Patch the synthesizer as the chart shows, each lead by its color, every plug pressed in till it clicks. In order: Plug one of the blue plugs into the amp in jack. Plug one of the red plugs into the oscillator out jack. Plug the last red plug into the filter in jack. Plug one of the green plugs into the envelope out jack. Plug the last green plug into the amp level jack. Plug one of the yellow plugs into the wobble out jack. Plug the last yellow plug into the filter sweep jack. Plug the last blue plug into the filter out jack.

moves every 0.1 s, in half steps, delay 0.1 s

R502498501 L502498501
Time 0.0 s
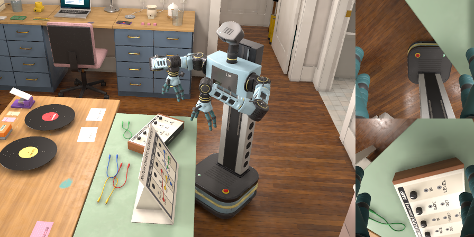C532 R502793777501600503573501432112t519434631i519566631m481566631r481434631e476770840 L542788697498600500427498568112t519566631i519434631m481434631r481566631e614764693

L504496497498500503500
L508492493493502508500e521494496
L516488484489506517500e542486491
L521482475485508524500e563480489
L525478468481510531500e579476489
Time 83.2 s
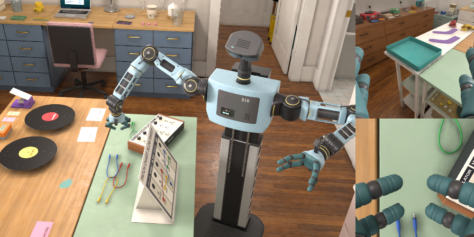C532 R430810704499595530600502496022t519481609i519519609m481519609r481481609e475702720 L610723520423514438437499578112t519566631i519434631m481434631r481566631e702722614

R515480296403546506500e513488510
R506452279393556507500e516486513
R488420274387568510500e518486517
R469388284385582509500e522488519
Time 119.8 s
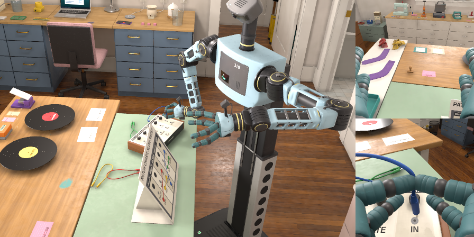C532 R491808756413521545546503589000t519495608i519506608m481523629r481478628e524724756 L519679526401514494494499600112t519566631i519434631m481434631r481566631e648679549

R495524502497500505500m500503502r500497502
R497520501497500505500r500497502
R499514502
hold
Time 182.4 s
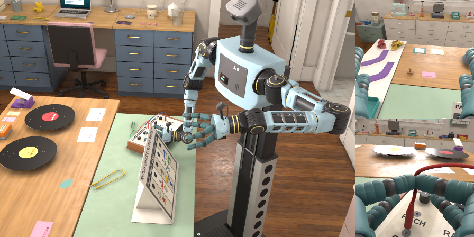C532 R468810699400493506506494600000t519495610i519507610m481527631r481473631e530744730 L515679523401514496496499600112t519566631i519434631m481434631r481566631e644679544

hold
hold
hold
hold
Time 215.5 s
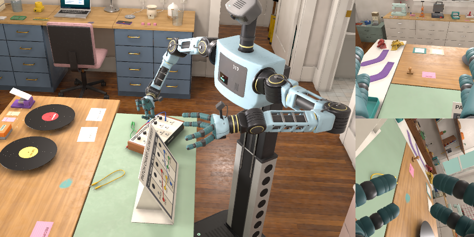C532 R461781702487516402461409490034t519475610i519525610m481525609r481475609e509705755 L515679523401514496496499600112t519566631i519434631m481434631r481566631e645679544

R473494503534466526500
R473498503536466527500
R472500505536468527500
R472504505536468527500
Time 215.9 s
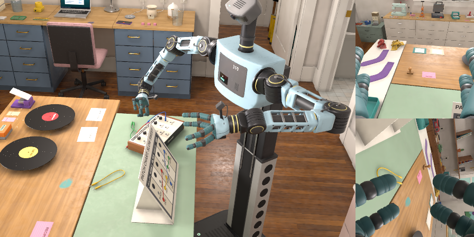C532 R458781702500531405475408470034t519475610i519525610m481525609r481475609e506703755 L515679523401514496496499600112t519566631i519434631m481434631r481566631e645679544

R472506505536468527500
R472506505536468529500
R471506502536468529500
R472506505536468529500
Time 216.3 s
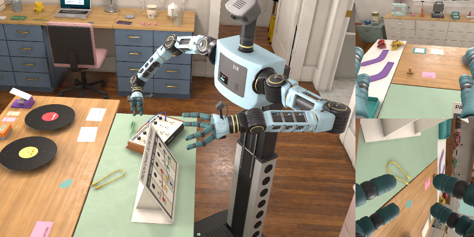C532 R453783703510548413495413451034t519475610i519525610m481525609r481475609e504701753 L515679523401514496496499600112t519566631i519434631m481434631r481566631e645679544

R473506503536468527500
R477508505536468527500
R479510504537468525500
R481512505537466525500
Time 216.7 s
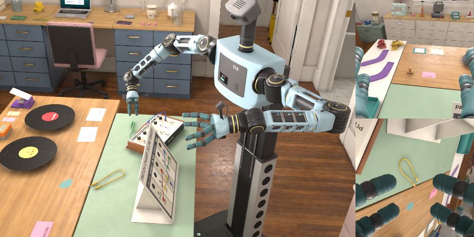C532 R449784704515565426516424437034t519475610i519525610m481525609r481475609e502700752 L515679523401514496496499600112t519566631i519434631m481434631r481566631e645679544

R481514505537466525500
R481514505537466525500
R481514505535466524500
R482514504534466526500
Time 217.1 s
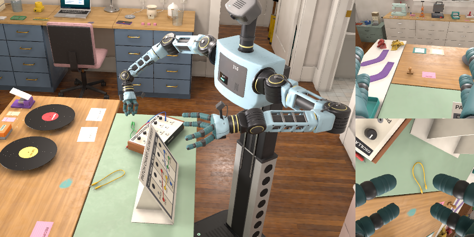C532 R446787705518580442537440429034t519475610i519525610m481525609r481475609e500699750 L515679523401514496496499600112t519566631i519434631m481434631r481566631e645679544

R485514503535466524500
R485516503537466525500
R486516504538464523500
R486518504536464522500
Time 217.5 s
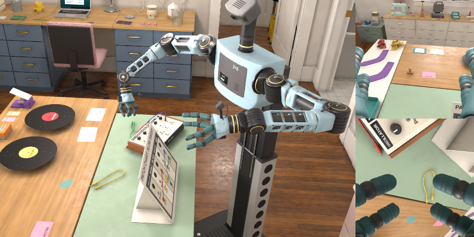C532 R443790706516592464559462429034t519475610i519525610m481525609r481475609e498699749 L515679523401514496496499600112t519566631i519434631m481434631r481566631e645679544

R488518505536464522500
R488518505536464522500
R488518505536464522500
R488516505536464522500
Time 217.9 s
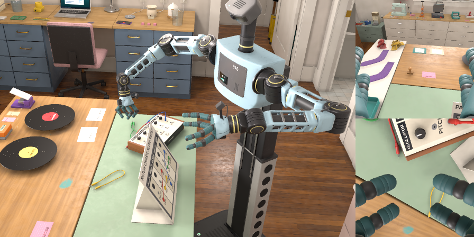C532 R442793707511598482574480436034t519475610i519525610m481525609r481475609e496699746 L515679523401514496496499600112t519566631i519434631m481434631r481566631e645679544

R489518503534464521500
R492514502531470519500
R495512502526476515500
hold
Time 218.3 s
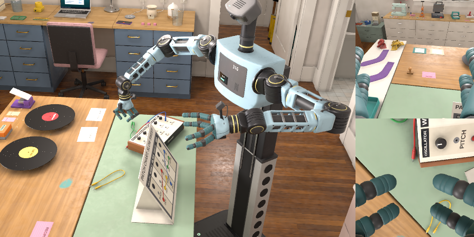C532 R440796708503600499585497447034t519475610i519525610m481525609r481475609e495700744 L515679523401514496496499600112t519566631i519434631m481434631r481566631e645679544

R500504500509492505500
hold
hold
hold
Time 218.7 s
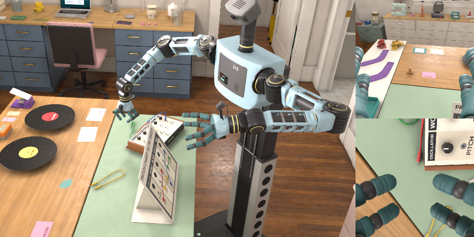C532 R439797708501600503587501450034t519475610i519525610m481525609r481475609e495700744 L515679523401514496496499600112t519566631i519434631m481434631r481566631e645679544

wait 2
Re508518502
Re516530504
Re519540506
Re522544505
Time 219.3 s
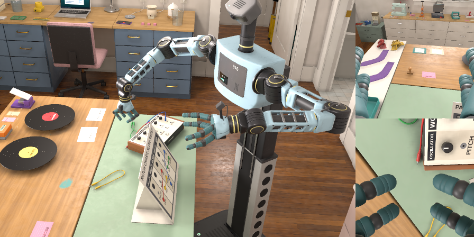C532 R439796708501600503587501450034t519475610i519525610m481525609r481475609e496703744 L515679523401514496496499600112t519566631i519434631m481434631r481566631e645679544

Re524548502
Re526552498
R501500503e530556496
Re532560492
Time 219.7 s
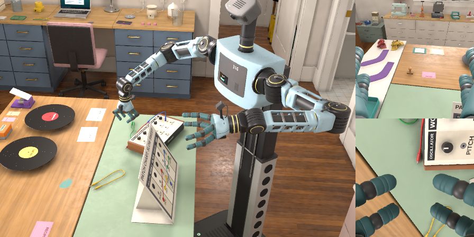C532 R439796708501600503587501451034t519475610i519525610m481525609r481475609e500710745 L515679523401514496496499600112t519566631i519434631m481434631r481566631e645679544

Re533564486
Re536568481
Re538572473
R504500505502504501500t500504499i500496499m500495500r500505500e535564474
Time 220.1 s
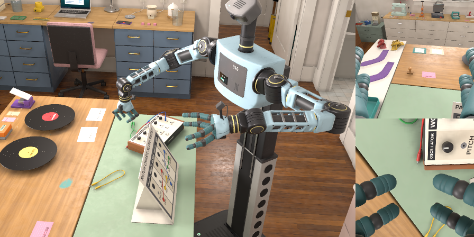C532 R439796708501600503587501451034t519475610i519525610m481525609r481475609e505720743 L515679523401514496496499600112t519566631i519434631m481434631r481566631e645679544

R510500508502512501500
R516502509502524501500t500504500i500496500
R524502511500536500500t500502499i500497499m500498499r500502499
R527504513500544500500t500505497i500493496m500494496r500507496
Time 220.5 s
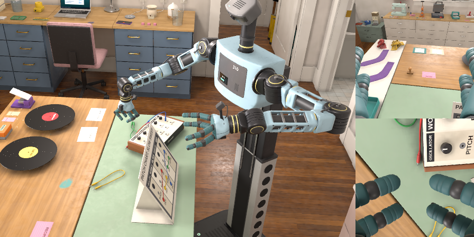C532 R441797709501600503582501442025t519479609i519521609m481520609r481480609e509726741 L515679523401514496496499600112t519566631i519434631m481434631r481566631e645679544

R528504516500548500500t500501500i500499500m500499500r500501500
R530506516500550500500
R530504516500552500500m500502502e528510511
R531506515500552500500
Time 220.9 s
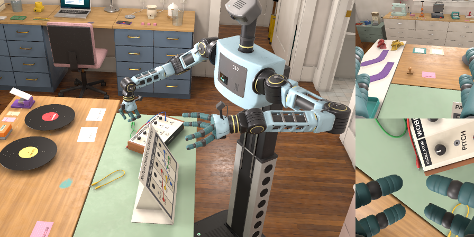C532 R445798711501600503564501423022t519481609i519519609m481519609r481481609e513726744 L515679523401514496496499600112t519566631i519434631m481434631r481566631e645679544

R531504515500552500500
R531506515500552500500
R531504515500552500500
R530504516500554500500
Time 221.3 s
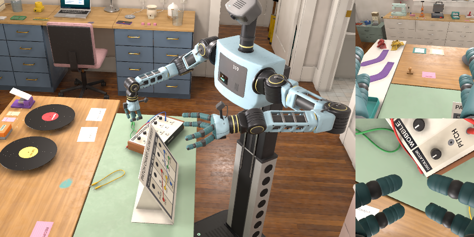C532 R449798714502600502541501409023t519481609i519520609m481519609r481481609e518728746 L515679523401514496496499600112t519566631i519434631m481434631r481566631e645679544

R531506515500554500500
R531506515500552500500
R531506515500552500500
R531504515500552500500
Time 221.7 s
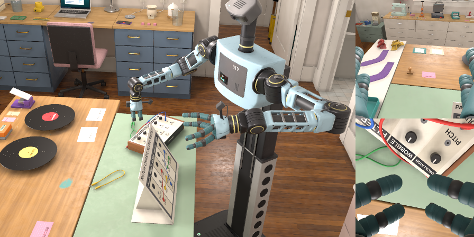C532 R454799716502600502514501401023t519481609i519520609m481519609r481481609e523729747 L515679523401514496496499600112t519566631i519434631m481434631r481566631e645679544

R531506515500552500500
R531506515500552500500
R530506516500552500500
R530504516500552500500
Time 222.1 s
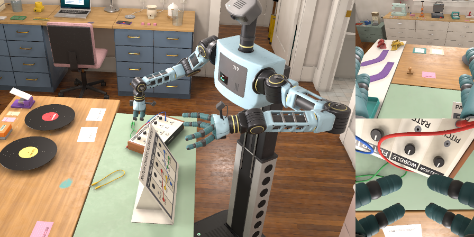C532 R459800718503600501483501402023t519481609i519520609m481519609r481481609e528731748 L515679523401514496496499600112t519566631i519434631m481434631r481566631e645679544

R530504516498552499500
R530504516500552500500
R531506515500552500500
R529506514500548500500
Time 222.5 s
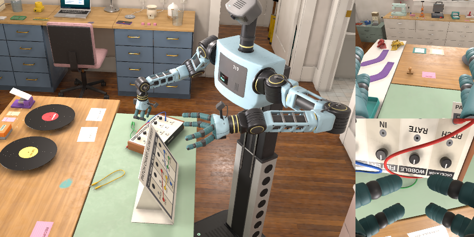C532 R462801721503600500459501409023t519481609i519520609m481519609r481481609e533733748 L515679523401514496496499600112t519566631i519434631m481434631r481566631e645679544

R525504512500542500500
R517504510501530498500
hold
hold
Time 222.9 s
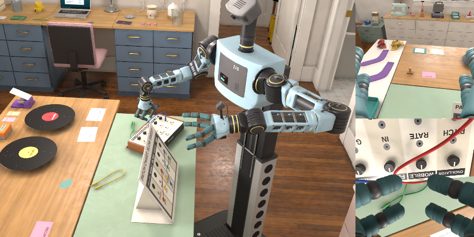C532 R466802722503600499443501418023t519481609i519520609m481519609r481481609e537734748 L515679523401514496496499600112t519566631i519434631m481434631r481566631e644679544

hold
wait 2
R505506498
R507516495
R510530490497502501500
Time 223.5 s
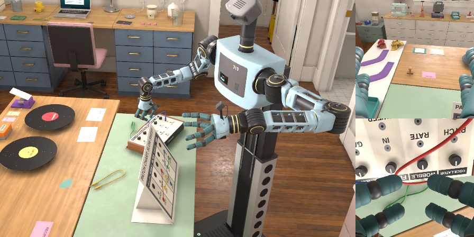C532 R466802722503600500442502418023t519481609i519520609m481519609r481481609e537734747 L515679523401514496496499600112t519566631i519434631m481434631r481566631e645679544

R511542488
R510550490
R507552495
R505548498
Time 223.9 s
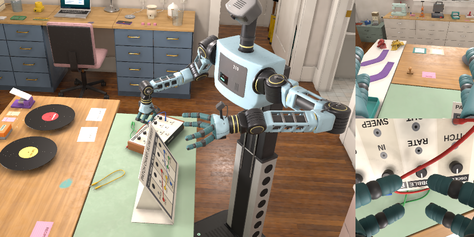C532 R467808720503600499442501419023t519481609i519520609m481519609r481481609e538736745 L515679523401514496496499600112t519566631i519434631m481434631r481566631e644679544

R503538499
R503526499
hold
hold
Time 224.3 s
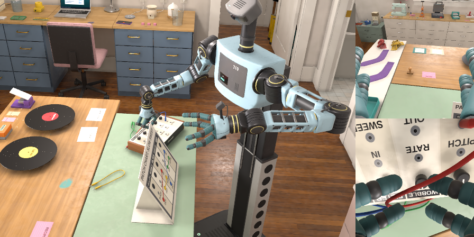C532 R467814720503600498442501419023t519481609i519520609m481519609r481481609e537737743 L515679523401514496496499600112t519566631i519434631m481434631r481566631e645679544

hold
hold
Rt500505500i500495500m500495500r500505500
hold
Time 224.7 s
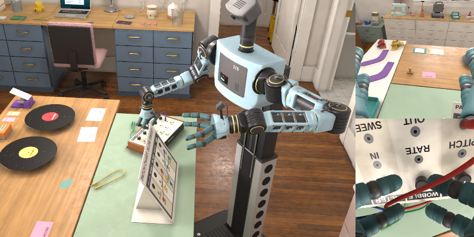C532 R467815720503600498442501419021t519482609i519519609m481518609r481482609e537737743 L515679523401514496496499600112t519566631i519434631m481434631r481566631e645679544

Rt500505500i500495500m500495500r500505500
Rt500505500i500495500m500495500r500505500
Rt500505500i500495500m500495500r500505500
Rt500505500i500495500m500495500r500505500
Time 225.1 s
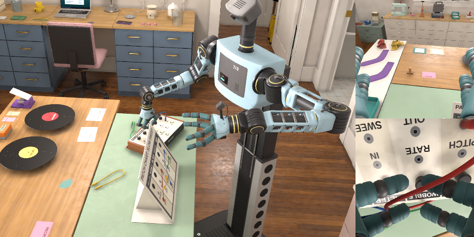C532 R467815720503600498442501419006t519489609i519512609m481511609r481489609e537737743 L515679523401514496496499600112t519566631i519434631m481434631r481566631e645679544

Rt500505500i500495500m500495500r500505500
Rt500505500i500495500m500495500r500505500
Rt500504500i500495500m500495500r500505500
Rt500501499i500498499m500499499r500501499
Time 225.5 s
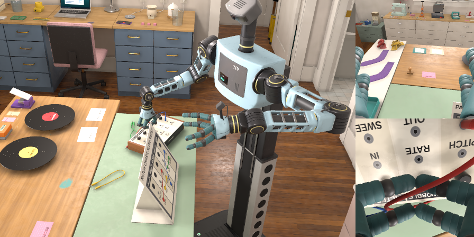C532 R467815720503600498442501419000t519494609i519507609m481506609r481494609e537737743 L515679523401514496496499600112t519566631i519434631m481434631r481566631e645679544

Rt500503498i500495497m500496497r500504497
Rt500505496i500493494m500493494r500507494
Rt500506496i500492494m500492494r500508494
hold
Rr500507495
R499498502
R495496504
R489490508500498500500
R480482512
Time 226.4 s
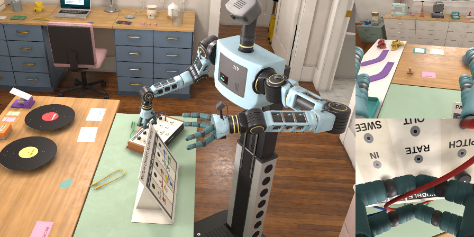C532 R467814720503600498442501419000t519495608i519506609m481506608r481495608e537737743 L515679523401514496496499600112t519566631i519434631m481434631r481566631e645679544

R471476516502496501500
R464472516503496499500
R460472514503494499500
R458474509500492500500
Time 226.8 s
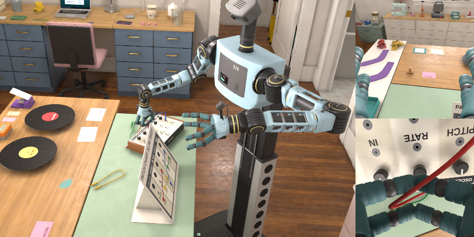C532 R463811722503600499443501418000t519495608i519506609m481506608r481495608e533736744 L515679523401514496496499600112t519566631i519434631m481434631r481566631e644679544

R456476505500490500500
R455476503500488500500
R456476501500488500500
R456476501500488500500
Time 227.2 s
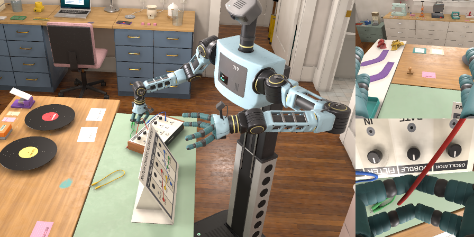C532 R456808723504600500448502415000t519495608i519506609m481506608r481495608e527735743 L515679523401514496496499600112t519566631i519434631m481434631r481566631e645679544

R455474498500486500500
R457474495500486500500
R458472488499486502500
R460470485499484502500
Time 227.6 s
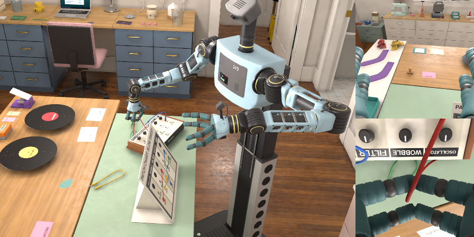C532 R449804722504600500454502411000t519495608i519506609m481506608r481495608e521733741 L515679523401514496496499600112t519566631i519434631m481434631r481566631e645679544

R461470483499484502500
R461468483500484500500
R463472484500484500500
R468474484500488500500
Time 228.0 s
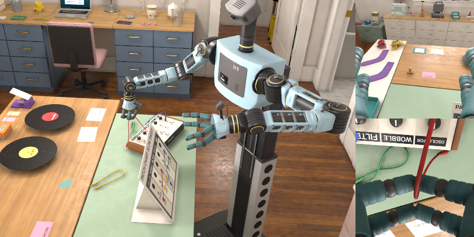C532 R442799719504600500462502407000t519495608i519506609m481506608r481495608e515732739 L515679523401514496496499600112t519566631i519434631m481434631r481566631e645679544

R475478488500490500500
hold
hold
R497496501499498502500
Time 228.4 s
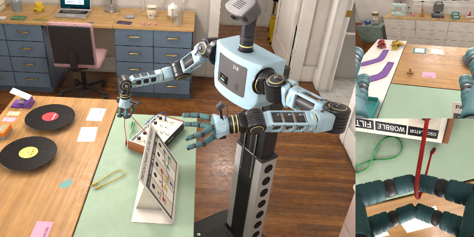C532 R439797717504600501466502406000t519495608i519506609m481506608r481495608e512731737 L515679523401514496496499600112t519566631i519434631m481434631r481566631e645679544

hold
hold
hold
hold
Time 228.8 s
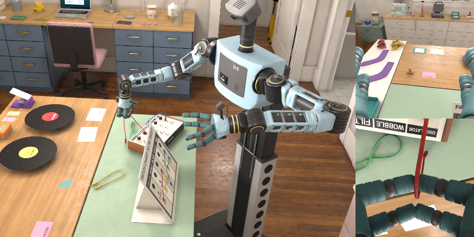C532 R438797717503600500467501406000t519495608i519506609m481506608r481495608e512731737 L515679523401514496496499600112t519566631i519434631m481434631r481566631e645679544

R502498501
hold
hold
hold
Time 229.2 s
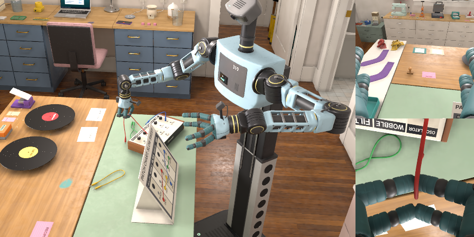C532 R438796717503600500467501406000t519495608i519506609m481506608r481495608e512731737 L515679523401514496496499600112t519566631i519434631m481434631r481566631e645679544

hold
hold
hold
R495500502
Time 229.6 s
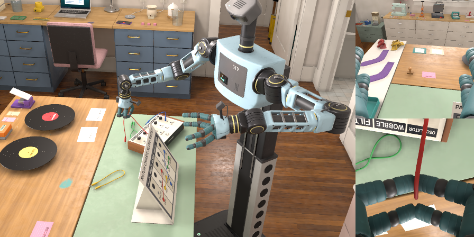C532 R438796717503600500467501406000t519495608i519506609m481506608r481495608e512731737 L515679523401514496496499600112t519566631i519434631m481434631r481566631e645679544

R488502500500498500500
R479504500500494500500
R472506501500492500500
R468506500500490500500
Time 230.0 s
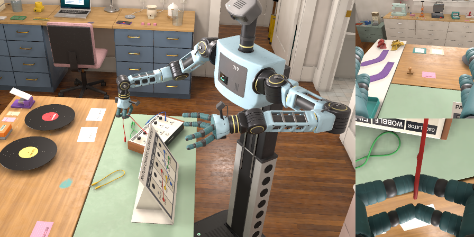C532 R436797717503600500469501405000t519495608i519506609m481506608r481495608e510730735 L515679523401514496496499600112t519566631i519434631m481434631r481566631e645679544

R466506499500490500500
R464506498500490500500
R464506498500490500500
R463508500500492500500
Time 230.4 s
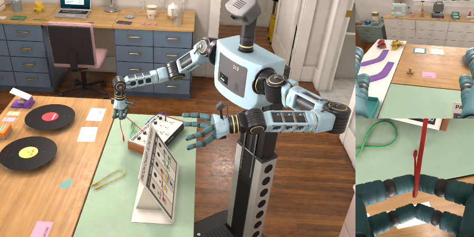C532 R430799717504600501474502403000t519495608i519506609m481506608r481495608e505729731 L515679523401514496496499600112t519566631i519434631m481434631r481566631e645679544

R463508500500492500500
R465512501500492500500
R466512499500490500500
R466514499499490502500
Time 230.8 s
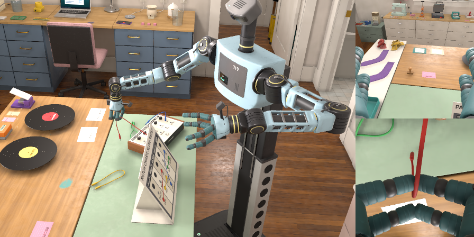C532 R425801716504600501478501402000t519495608i519506609m481506608r481495608e499726725 L515679523401514496496499600112t519566631i519434631m481434631r481566631e645679544

R468512500499490502500
R473512499
R479508500500494500500
R488504500
